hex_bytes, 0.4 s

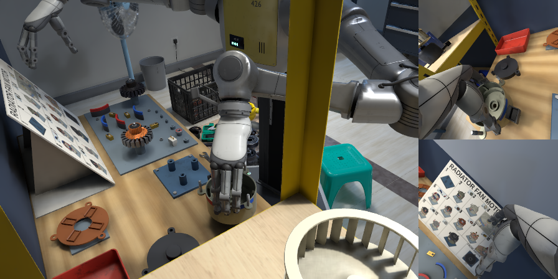R -453 299 894, 0 100 0, -72 0 -69, 104, tips 9 -10 133, 25 112 135, 7 113 135, -11 113 131. L -6 475 516, 0 100 0, 18 0 98, 99, tips 9 7 134, 25 -108 136, 6 -109 136, -12 -106 132. Base. Camera 553, -5 56 82, 100 8 0

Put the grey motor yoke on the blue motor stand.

84779D84D8077FE7AF00080080080080080080080080080080080080085E8537287FA8028BF309800800800800800800800800800800800800800800800
